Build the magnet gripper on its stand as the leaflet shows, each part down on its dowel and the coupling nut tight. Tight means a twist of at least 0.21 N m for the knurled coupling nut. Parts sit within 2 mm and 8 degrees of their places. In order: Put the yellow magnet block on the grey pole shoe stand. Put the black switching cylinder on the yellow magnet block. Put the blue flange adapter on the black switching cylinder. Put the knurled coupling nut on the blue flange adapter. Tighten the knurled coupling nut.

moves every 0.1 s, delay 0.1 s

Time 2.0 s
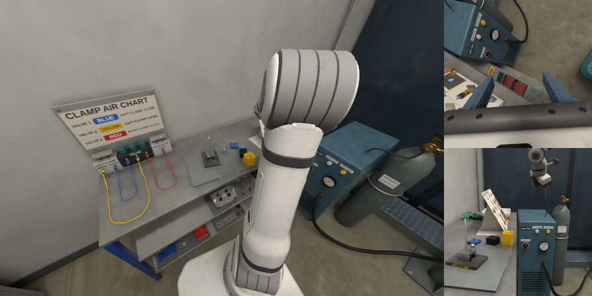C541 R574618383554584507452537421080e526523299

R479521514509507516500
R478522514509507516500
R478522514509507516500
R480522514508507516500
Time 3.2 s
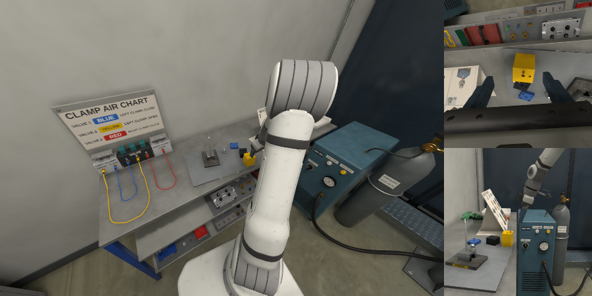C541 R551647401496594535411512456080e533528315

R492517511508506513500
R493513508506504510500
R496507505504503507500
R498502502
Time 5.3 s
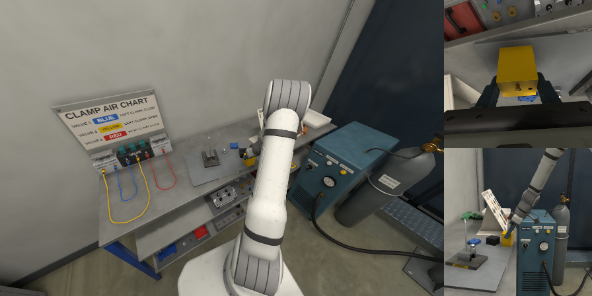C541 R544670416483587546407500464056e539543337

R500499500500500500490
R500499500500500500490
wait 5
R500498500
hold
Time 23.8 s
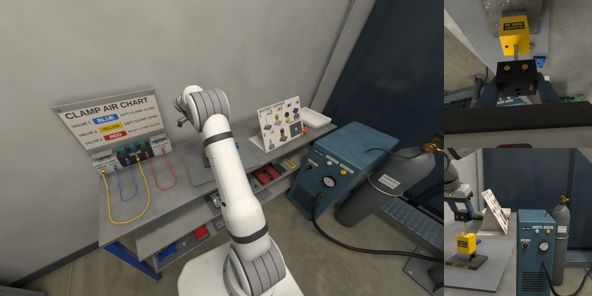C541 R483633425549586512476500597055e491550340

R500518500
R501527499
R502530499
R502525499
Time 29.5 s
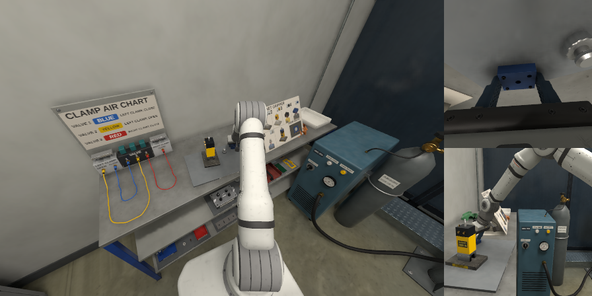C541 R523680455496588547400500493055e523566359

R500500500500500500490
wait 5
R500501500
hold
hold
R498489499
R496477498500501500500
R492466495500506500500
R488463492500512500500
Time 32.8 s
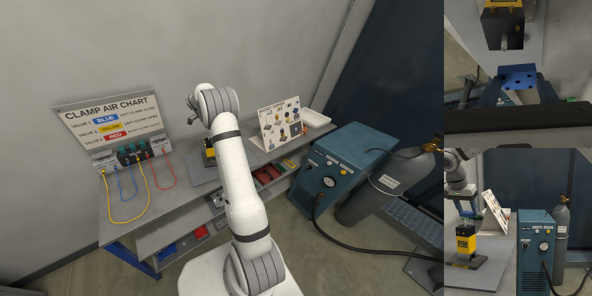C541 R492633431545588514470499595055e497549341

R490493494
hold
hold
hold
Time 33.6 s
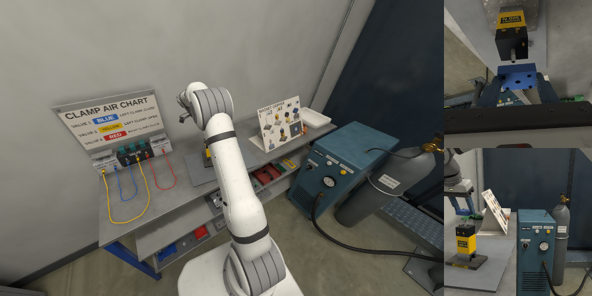C541 R484630426546588512476499597055e493548339

R497508497
R499506499
R499503500
R498502500
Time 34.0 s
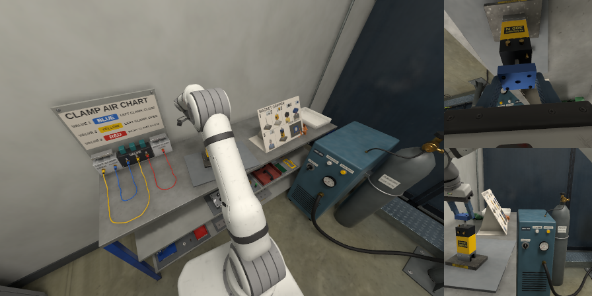C541 R482633424546588512476500597055e492549339

R498501498
R500501497
R501501498
R501500500
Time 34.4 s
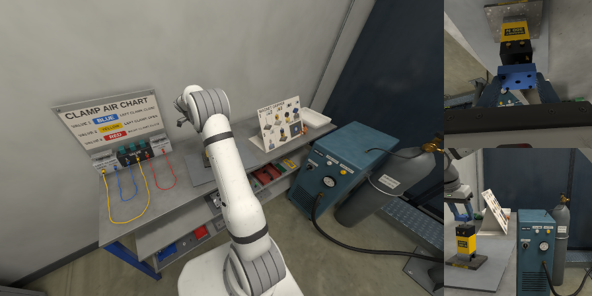C541 R481634424546588512476500597055e492549339

hold
R501500500
hold
hold
R500506500
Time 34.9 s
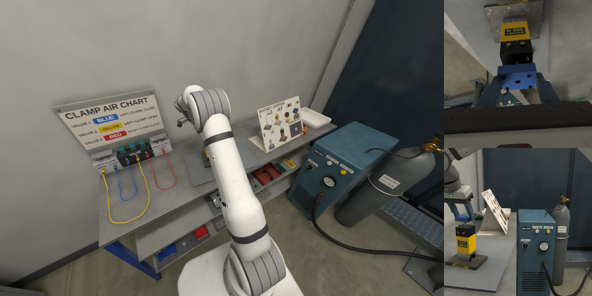C541 R482635424546588512476500597055e492549339

R500513500
R500514500
R500511500499499501500
R500507500
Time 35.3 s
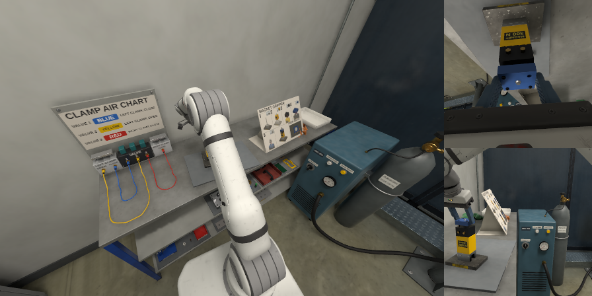C541 R482639424546588511476500597055e491550340

R500504500500500500515
hold
hold
hold
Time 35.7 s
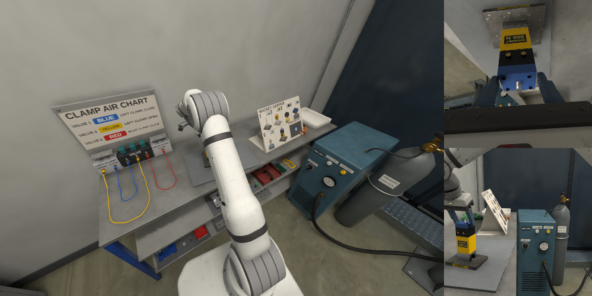C541 R482641424545588511476500597067e491551341

hold
hold
R500489499
R502480500500499501500
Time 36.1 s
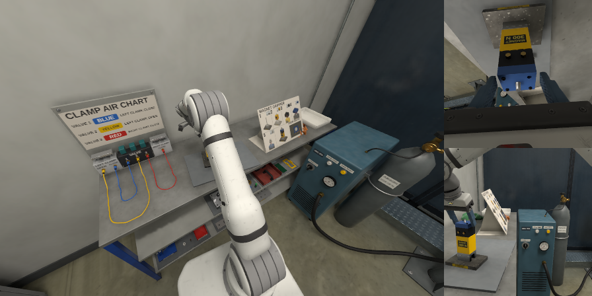C541 R482641424545589511476500597070e491551341

R510479506500494503500
R519486514499488505500
R521496517498485506500
R518505515497483506500
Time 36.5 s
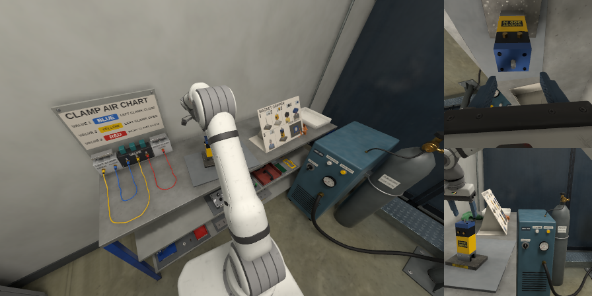C541 R487633428539591516464499593070e495547339

R514509512497483506500
R513510509497483506500
R512509507496483506500
R511509507496483506500
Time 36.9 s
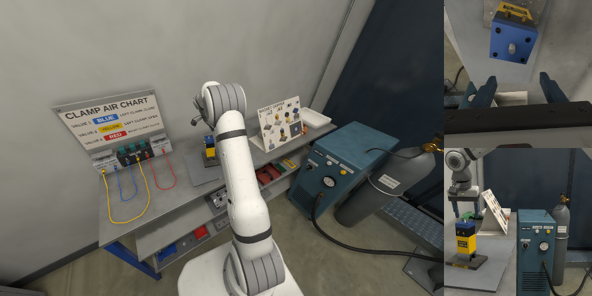C541 R493637433526595519442500581070e502546340

R509510507495483505500
R508512507495483505500
R507513506495483505500
R508514505495483504500
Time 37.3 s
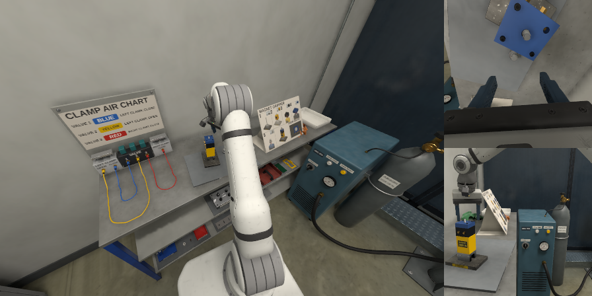C541 R497642436514598517423499564070e507548343

R508514504494483504500
R509514504494483504485
R508516504494482503500
R507518504494483503500
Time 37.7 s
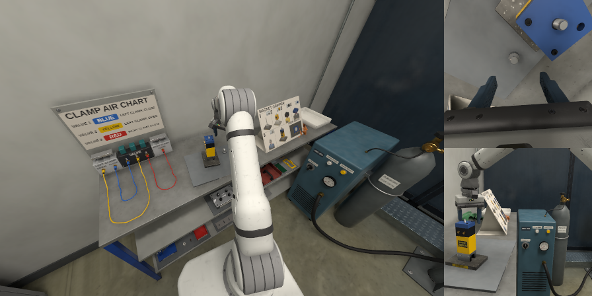C541 R501648438504599511409499542070e510552347

R506521504493484502500
R507524503494485502500
R506525502496488501500
R503522501497493500500
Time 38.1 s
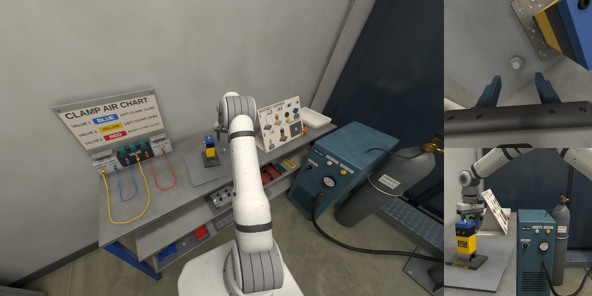C541 R504658439499600502402499520055e513559354

R501514500499497500500
R500505500
hold
hold
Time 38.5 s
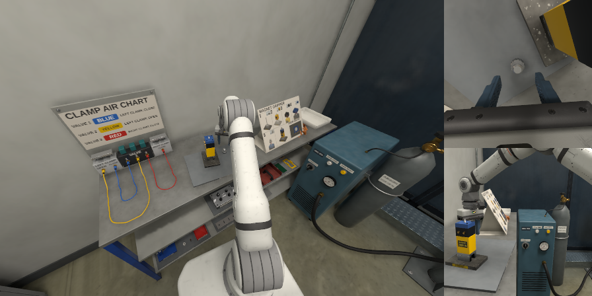C541 R505663439499600500401499515055e513563357

R500509500
R501520500499500500500
R501529500
R500533501
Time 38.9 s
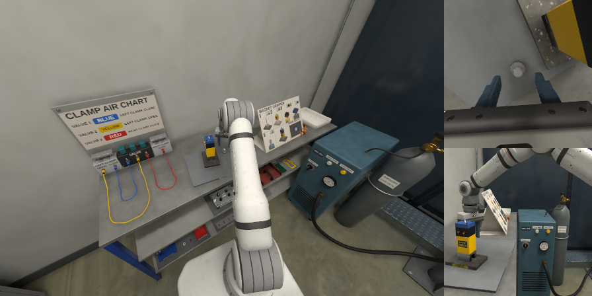C541 R505668439499600500401499515055e513565358

R500529500
R499522499500500500460
R500512499500500500460
R500505500500500500460
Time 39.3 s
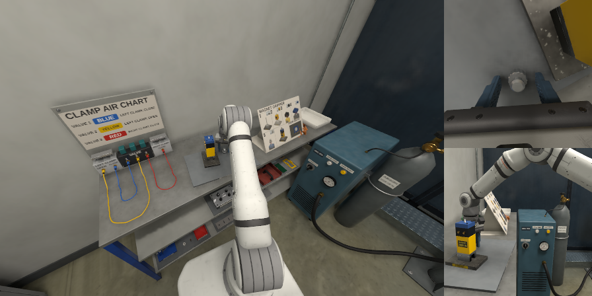C541 R505680439499600499401500515055e513571362

R500501500500500500460
R500500500500500500460
R500500500500500500465
hold
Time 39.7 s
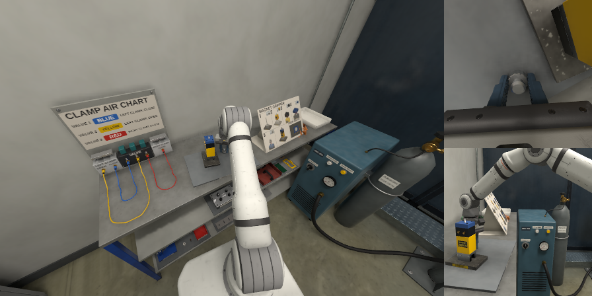C541 R505680439499600499401500515030e513572362

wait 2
R500487499500499500500
R500474498500497500500
R499463498501492500500
R498461499500487500500
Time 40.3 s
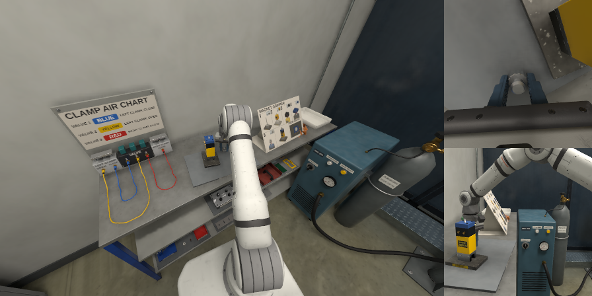C541 R505675439499600499401499513030e513569361

R497464500500483500500
R497470500500481500500
R497475499500481500500
R497477498500481499500
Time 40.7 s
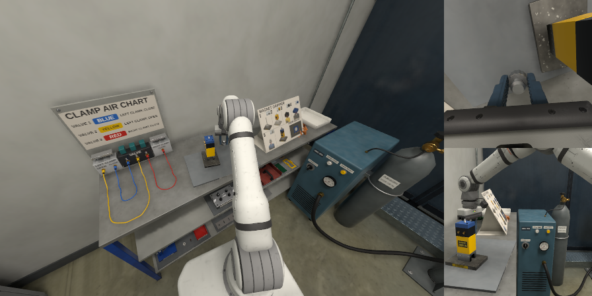C541 R504660439499600500401499490030e513562356

R496478497500481499500
R495478497500481500500
R495481497500481500500
R494482497500481500500
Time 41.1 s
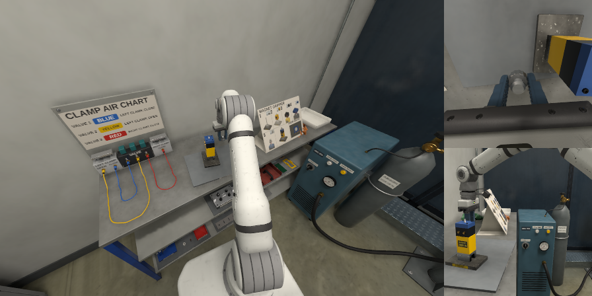C541 R502651438500600500408500462030e512558353

R493481497500481500500
R492480496500481500500
R491480495500481500500
R490481494500481500500
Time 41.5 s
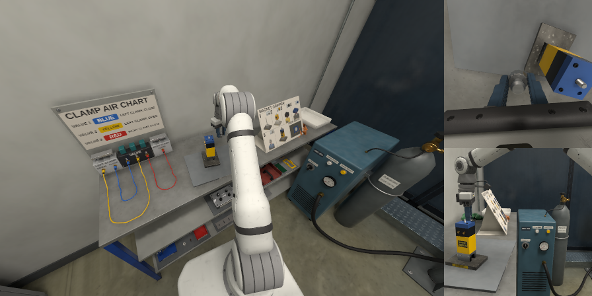C541 R500643437500600500422500437030e511555350

R488481494500481500500
R485480494500482500500
R479481493500482500500
R475483491500483500500
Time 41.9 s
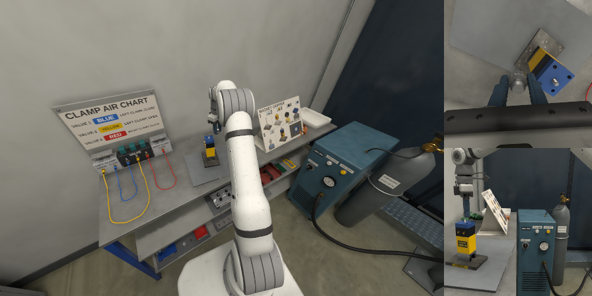C541 R494635435500600500443500418030e509551347

R476488490500488500500
R479494490500494500500
R488498494
R496499498500499501500
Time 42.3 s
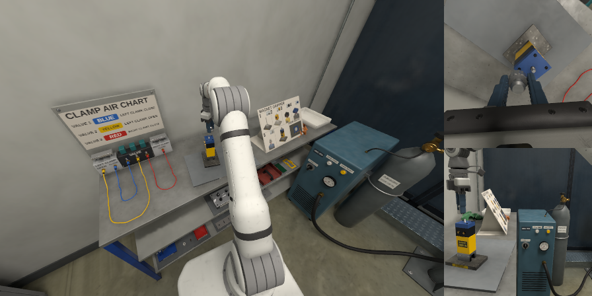C541 R484630431501600500459501409030e505549343

hold
hold
R499502492499500499500
R499504484
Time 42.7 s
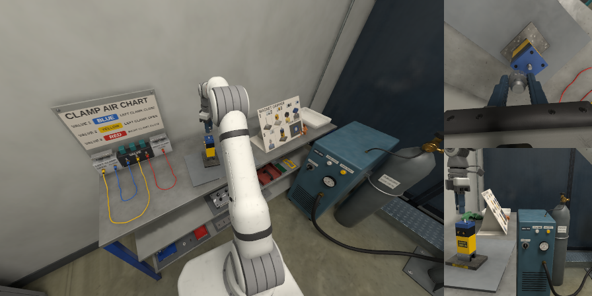C541 R483630431500600500460500408030e504548343

R499505483
R500507487
R501507494
R501506498500496500500
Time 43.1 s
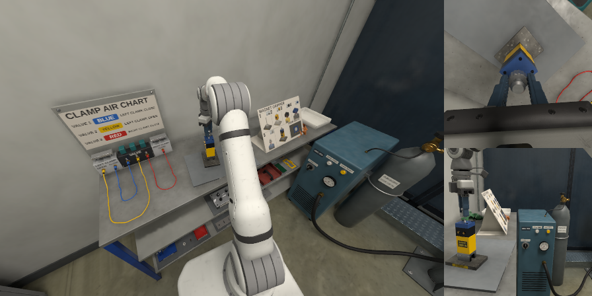C541 R483632425501600500460500408030e504545339

R501503500500478500500
R501501500500458500500
R501501500499448500500
R500502499499447500500
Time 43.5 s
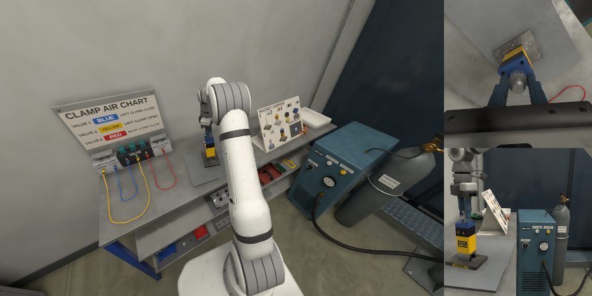C541 R483634425501600500491500400030e504545339

R500502499500447500500
R500503499500446501500
R500504500499446500500
R500504500499450500500
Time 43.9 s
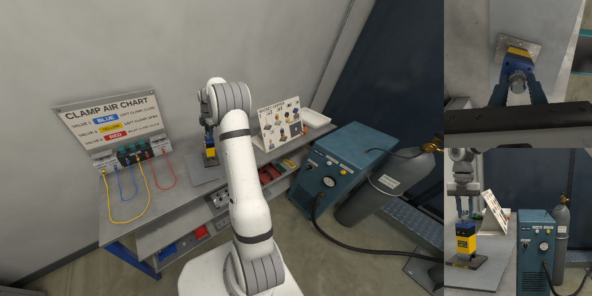C541 R483634425501600500565500424030e505545339

R499504500500468500500
hold
hold
R500504500499500500500
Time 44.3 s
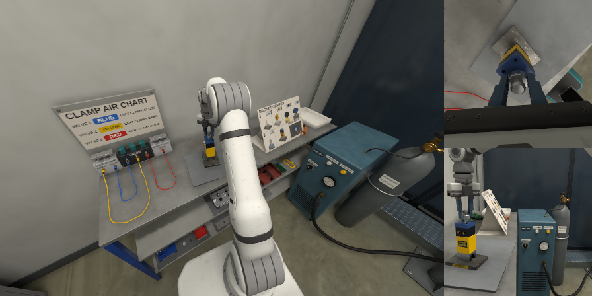C541 R482634426501600501593500463030e504545339

hold
hold
R500501500
R500499501
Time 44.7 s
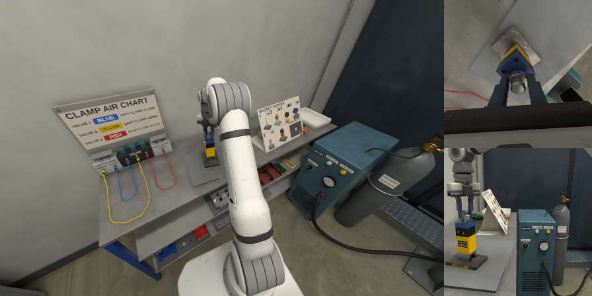C541 R482634426501600500593499463030e505545340

R500499502
R499499502500504500500
R500500501500523500500
R500500500500543500500
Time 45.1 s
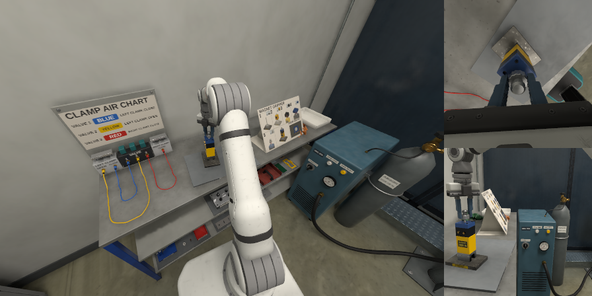C541 R482634426501600499591499458030e504546340

R501501500500552500500
R501502501500553500500
R500502501500553499500
R500503500500554499500
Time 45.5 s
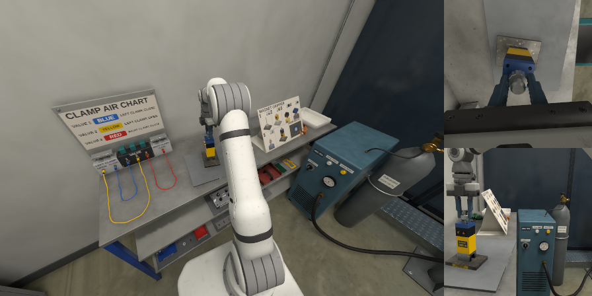C541 R483634426500600499536499407030e505546340

R500503499500554500500
R500503499500550500500
R500503500500531500500
R500503501500512499500
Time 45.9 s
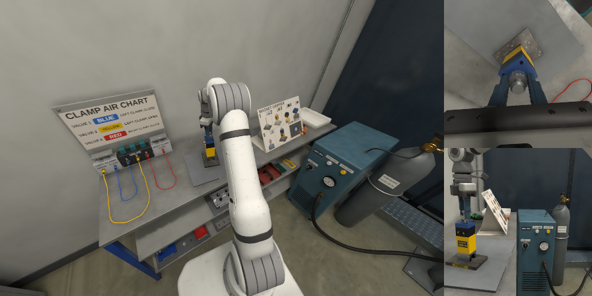C541 R483634425500600499464499407030e504546340

hold
hold
R501501500
R501499499
R501498498500499500500
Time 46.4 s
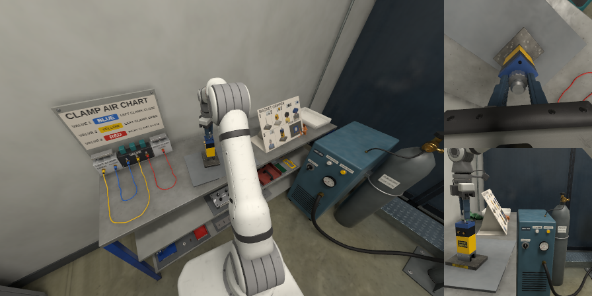C541 R484634425501600499459500409030e504546340

R500499498500496500500
R500500500500477500500
R500501501500457500500
R500501500500448501500
